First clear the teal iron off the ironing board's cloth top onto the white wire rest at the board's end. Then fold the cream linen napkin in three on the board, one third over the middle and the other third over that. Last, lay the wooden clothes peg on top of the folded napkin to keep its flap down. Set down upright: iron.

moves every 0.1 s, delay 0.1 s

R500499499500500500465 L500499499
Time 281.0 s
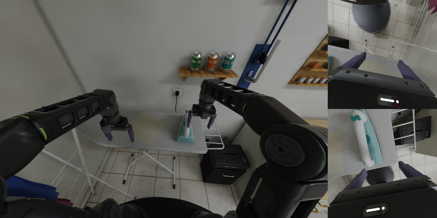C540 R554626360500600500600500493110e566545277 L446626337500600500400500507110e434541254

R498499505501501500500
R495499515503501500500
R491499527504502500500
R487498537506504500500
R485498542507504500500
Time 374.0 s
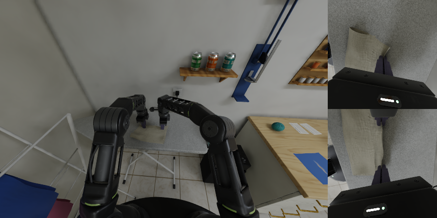C540 R499661386495600508500492600002e549573312 L464667393500600503518497598002e460565313

hold
hold
hold
hold
R501499499502507499500 L498493498504501499500
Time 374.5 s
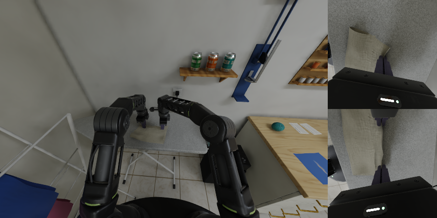C540 R499661386495600508499492600002e549572312 L464667393500600503518497598002e460565313

R501498499505513497500 L496488498508501499500
R500496498507513495500 L495485497510501498500
R500496498509511495500 L496486497511501498500
R500496496511507496500 L496489495513501498500
R500494492513503497500 L496490491514501497500
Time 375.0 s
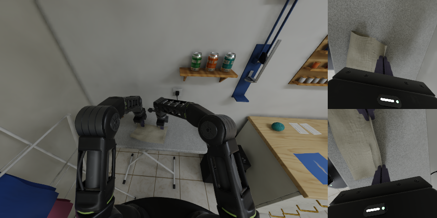C540 R499660386504598520518479596002e546568308 L462661393504598519519480596002e456557305

R498493485515501496500 L496491485516500497500
R496493479517501496500 L497494480517500496500
R496498478518500496500 L497499478517500496500
R497503479518500496500 L497503479517500497500
R497506482516500497500 L497506482517500497500
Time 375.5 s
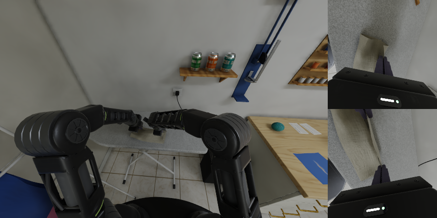C540 R498658377510587549517450585002e541555294 L459659384510587548517451585002e446546287

R497507484515500497500 L498507485516500497500
R498508487514501497500 L498507488514500497500
R499507490514501497500 L498507490513500497500e487504502
R499507493513500498500 L499507492512500497500
R500507494511500498500 L500506494511500498500
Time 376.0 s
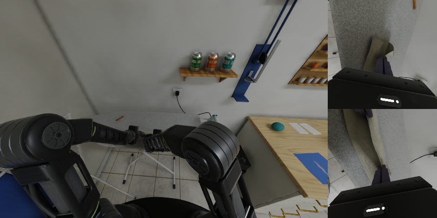C540 R496663370515569570513428568002e527552282 L458663377514570570514429569002e440545282

R501504496 L501503496507501499500
R500500498502500500500
L501499499
R501499499
hold
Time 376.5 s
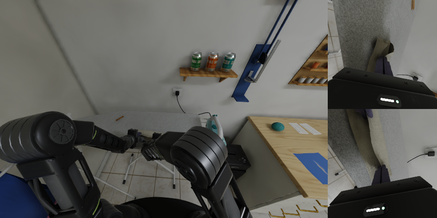C540 R496664369515564576512423563002e521554280 L458664376515564575513423563002e439546285

hold
hold
R501500499
L502499499
hold
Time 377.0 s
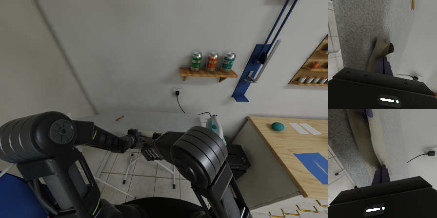C540 R496664369515564575512423563002e521554280 L458664376515564575513423563002e439546285

R501499499 L501499499
hold
hold
R501499499
R501499500 L501498501500500499500
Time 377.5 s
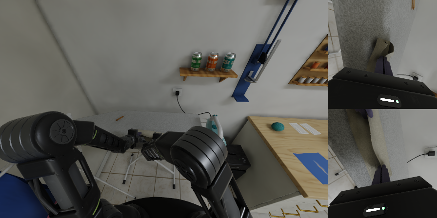C540 R496664369515564575512423563002e521554280 L458664376515564575513423563002e439546285

R501499501 L502497505500500498500
R501499502 L502496507500501497500
R501499503 L502496507500502497500
R501499502 L501497506500501497500
hold
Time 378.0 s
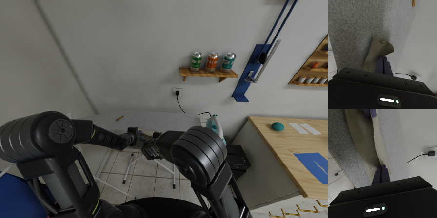C540 R496664370515564575512423563002e521554280 L459663379519563575511423563002e437547286

hold
hold
L501498499
hold
R501498500502500500500 L501497501502500500500
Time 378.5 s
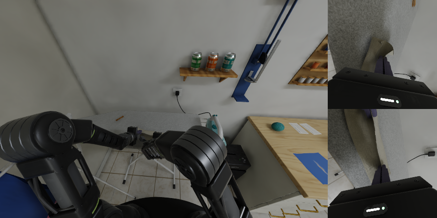C540 R496664370515564575512423563002e521554281 L459663380520563575510423563002e437547286

R501495502504500499500 L501493504505500500500
R500493503506500499500 L502490504508500499500
R500492502509500498500 L502490502511500498500
R500494500510500498500 L501492501513500498500
R500494499511500498500 L501493500515501497500
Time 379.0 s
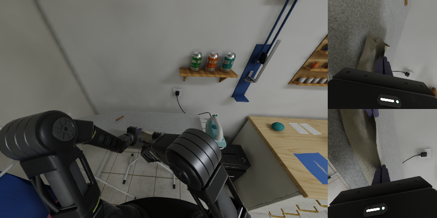C540 R496662372516555582510417554002e518555279 L459659382521553582508415552002e437548287

R501496499508500498500 L501495498513500498500
R500498499504500499500 L501497498507500499500
hold
R501499499
hold
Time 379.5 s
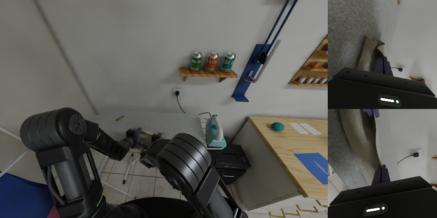C540 R496661372517547587509412546002e514557278 L459658381523540589507408539002e438551294

hold
hold
R501499499500500500514 L501499499500500500514
hold
hold
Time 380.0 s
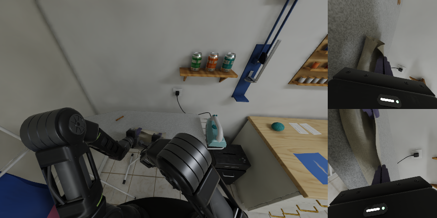C540 R496661372517547586509412546002e514557278 L459658382523540589507408540002e438551294

hold
hold
hold
R501497499500500501506 L501497499499500500506
R501494500499500501500 L501494499498500501500
